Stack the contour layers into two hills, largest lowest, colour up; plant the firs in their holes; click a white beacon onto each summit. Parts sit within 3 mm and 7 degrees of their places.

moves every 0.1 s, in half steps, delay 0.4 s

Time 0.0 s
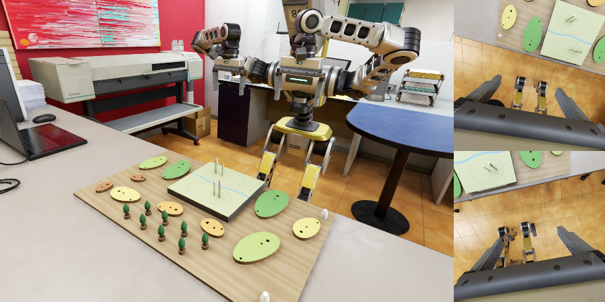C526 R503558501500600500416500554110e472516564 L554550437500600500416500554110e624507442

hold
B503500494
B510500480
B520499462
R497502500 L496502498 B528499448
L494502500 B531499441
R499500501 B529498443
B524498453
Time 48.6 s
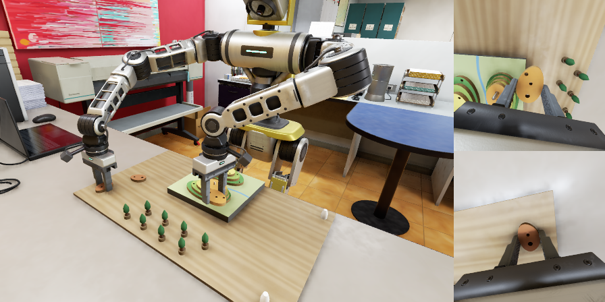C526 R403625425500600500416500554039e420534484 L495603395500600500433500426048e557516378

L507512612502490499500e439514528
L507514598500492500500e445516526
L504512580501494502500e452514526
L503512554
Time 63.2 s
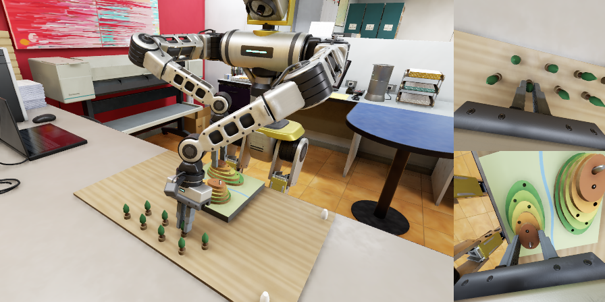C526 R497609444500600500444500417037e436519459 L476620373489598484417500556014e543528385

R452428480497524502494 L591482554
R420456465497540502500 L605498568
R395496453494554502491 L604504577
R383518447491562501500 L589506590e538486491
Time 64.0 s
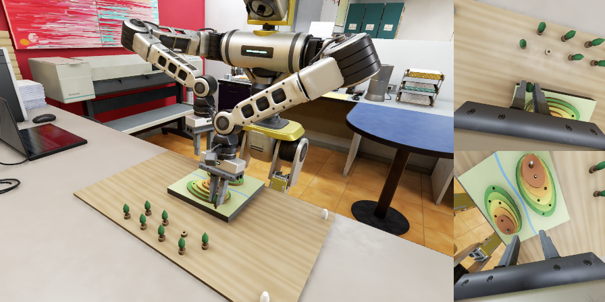C526 R480596436498600497422496437040e426509471 L499607388488598483417500556014e562513377

R419528403487570499497 L518502590
R431526397486568497500 L512502563
R442524399486564497496 L508502536
R454520413486554497500 L504500517
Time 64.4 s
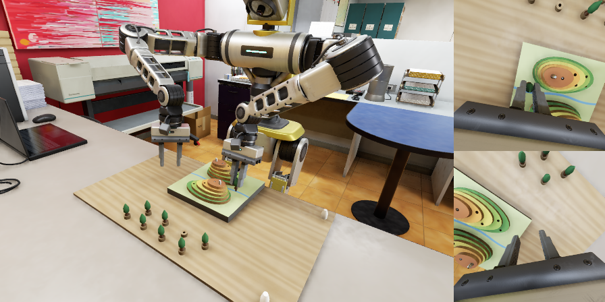C526 R456602422494600492402493483040e421513478 L511608412488598483417500556014e560515377

R467516431489542498500
R479510452492528498500
R491506470494516499500 L500500500
R497502485
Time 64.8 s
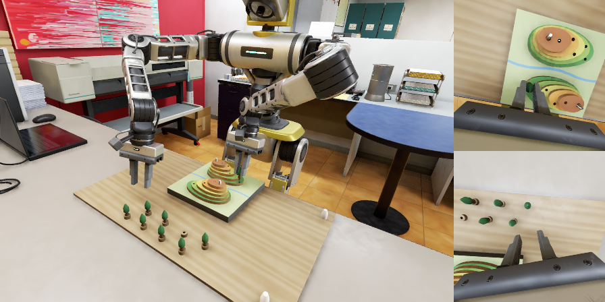C526 R439608401491599487406496535033e426521470 L514608426489598484417500556014e552521380

hold
hold
R502502499500500500500
hold
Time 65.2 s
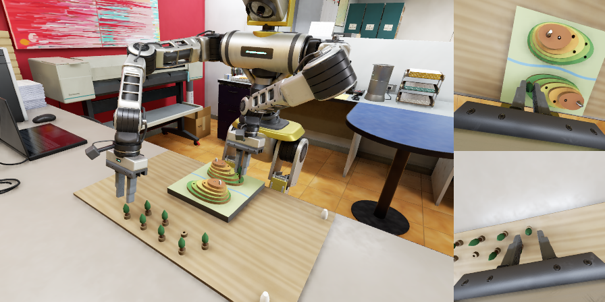C526 R434610390489598484417500556033e432526464 L515608427489598484417500556014e552521380

hold
hold
R501518502 L498506501
R501538502 L498510501
R500544500 L500514500
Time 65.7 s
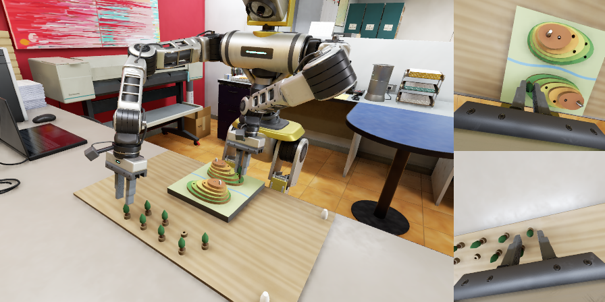C526 R434610389489598484417500556033e432526463 L515608427489598484417500556014e552521380

R500536500 L500514500
R500520500 L500514500
R500506500500500500475 L500514500
L500512500
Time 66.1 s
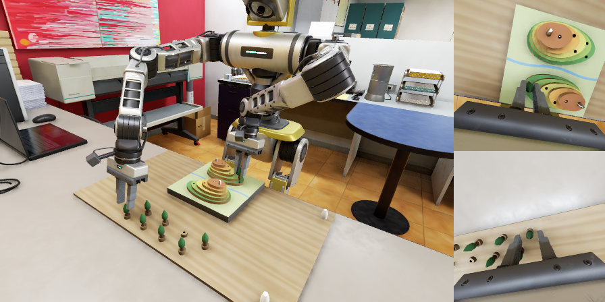C526 R434616389489598484417500556033e433529463 L514609427489598484417500556014e551522380

L500510500
hold
hold
hold
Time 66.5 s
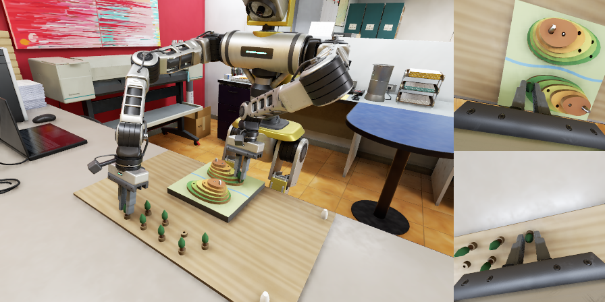C526 R434619389489598484417500556015e435532462 L514613427489598484417500556014e551524381

L500500500500500500511
hold
hold
hold
hold
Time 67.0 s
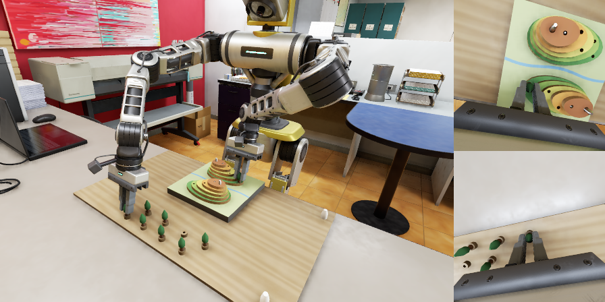C526 R434619389489598484417500556014e435532462 L514614427489598484417500556014e551525381

hold
L500492500
L500476500
R500494500 L500446500
R500482500 L499412498
R501462502 L491418472e528424491
R505440504 L474462428
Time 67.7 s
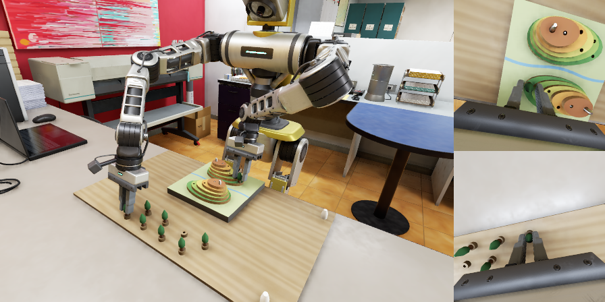C526 R434619389489598484417500556014e435532462 L514612427489598484417500556025e551523380

R526436521 L459500395500500500503
R559448550 L455522383
R582460570 L457530381
R592468577 L457532381
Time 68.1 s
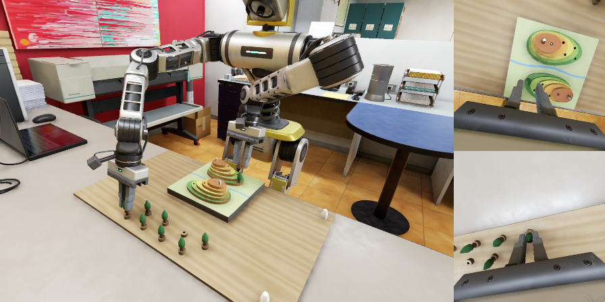C526 R434613390489598483417500556014e432527463 L513597423488598484418500557025e557510378

R593472579e490464514 L455530383
R593472579e496468508 L455530383
R592478580e503476498 L458530390498502501503
R593492579e508492490 L463526404
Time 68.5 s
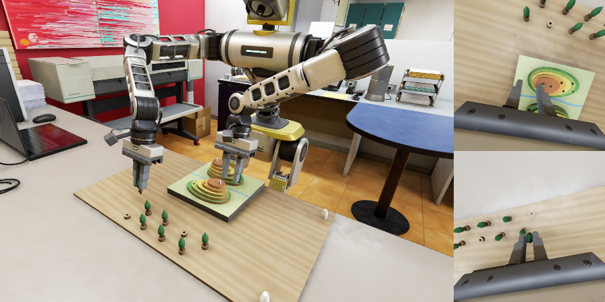C526 R445603399489598483417500556014e427519469 L504601401489598484417500556028e564511377

R579516565 L473518429
R548548542 L483512454
R525558522 L489506476
R510546508 L494504492
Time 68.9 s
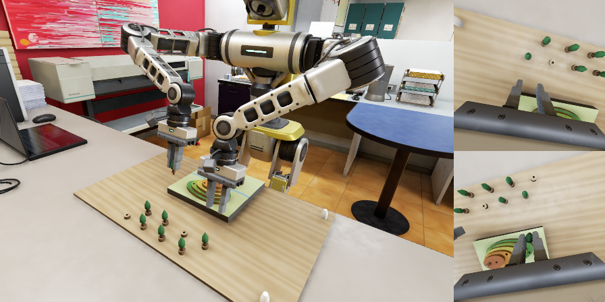C526 R465597416489598483417500556014e426512471 L495608375489598484418500557031e562515377

R504524502
R500508500
hold
hold
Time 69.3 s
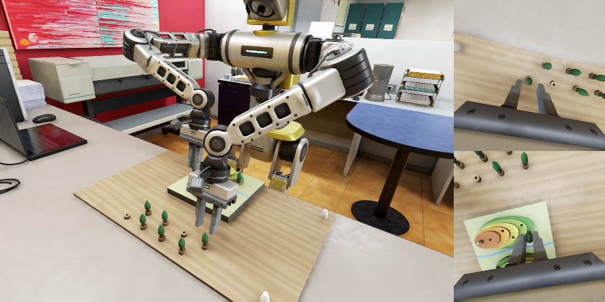C526 R477605426489598484417500556014e428517467 L491610364488598484418500557031e559520378

hold
hold
R500506500 L500520500
R500510500 L498538501500498500500
R500514500 L499544503
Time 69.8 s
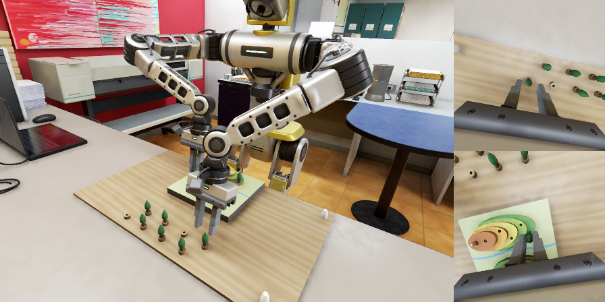C526 R478608426489598484417500556014e429519466 L491611363488598484418500557031e559520378

R500514500498500501500 L498534501
R500514500 L502520499
R500512500 L502506499500500500476
R500512500
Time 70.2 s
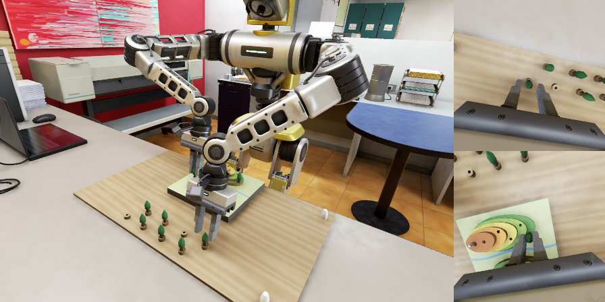C526 R478609426489598484417500556014e429520466 L490616364489598483417500556031e558523378

R500510500
R500506500
hold
hold
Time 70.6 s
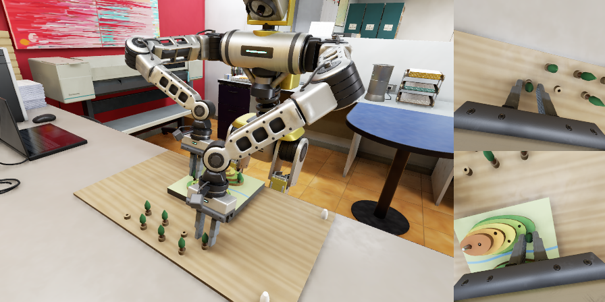C526 R478612426488598483417500556014e429522466 L491619364488598483417500556016e557526379

R500500500500500500511 L500490500
L500476500
L500452500
R500498500 L502432503500502500500
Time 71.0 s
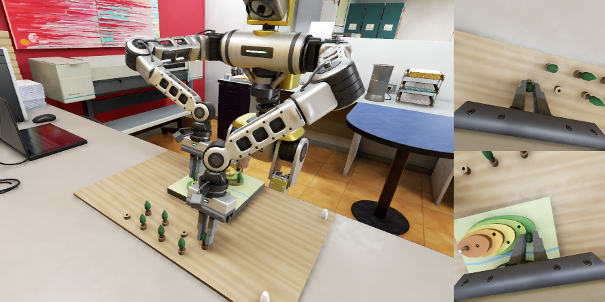C526 R478613426488598483417500556014e430523466 L491619364489598483417500556015e557526379

R500486500e501498502 L518420522502506499500e530440491
R500468500e498478501 L537420543502512499500
R499440498e492452503 L558444567502522499500
R490418490500500500503 L572474586501528497500
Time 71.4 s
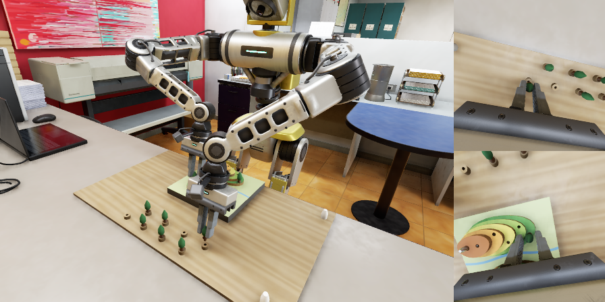C526 R478613426488598483417500556025e430523466 L491612364488598483418500557015e558522378

R468426464 L573486598501528497500
R442452438 L563490605502528499500
R427488422 L546494612502528499500e513488501
R424520419 L533498618502528499500e484492501
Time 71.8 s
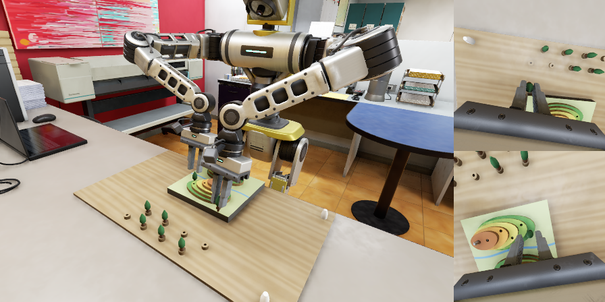C526 R477604426488598483417500556025e429518467 L500598375486598485425500566015e569510376

R427544422 L516498622500528500500
R433554427501500502503 L506500625500526500500
R444554439 L499504622500524500500
R454546451 L497510616501522502500
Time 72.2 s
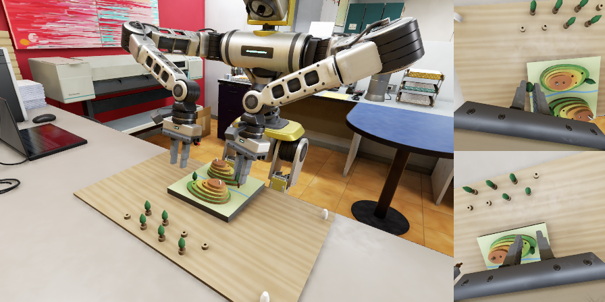C526 R464596412489598483418500557028e427511470 L512595398484598488441500581015e577506376

R468532468 L498528589501516502500
R482520481 L500546556500510500500
R493510490 L499546527502506499500
L500532507
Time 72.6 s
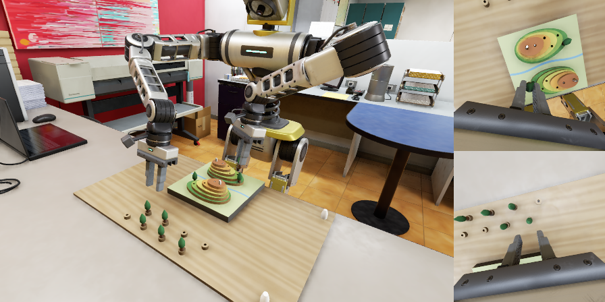C526 R451607397488598484418499557031e430519465 L513596425482598491457501590015e563509377

L500516500
hold
hold
hold
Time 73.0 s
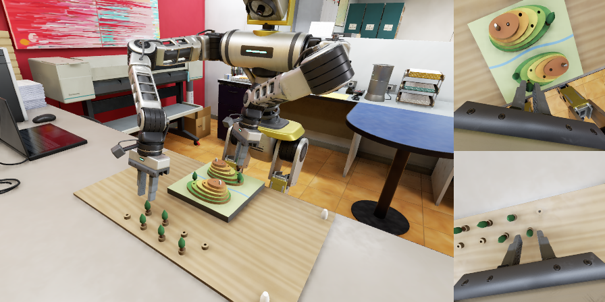C526 R447610393488598484418499557031e432524463 L513605436482598493464500593015e550520381

hold
R500520500 L502504499498500501500
R500538500499500498500 L502510499
R500542500 L500512500
R500534500 L499514498
R500520500 L500514500
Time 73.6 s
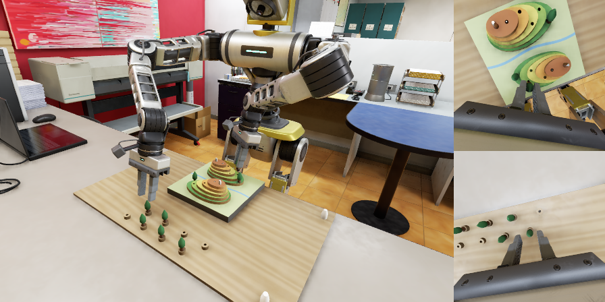C526 R447610394488598484418499557031e432524463 L513605436482598493464500593015e550520381

R500508500500500500476 L500514500
L500512500
L500510500501500502500
hold
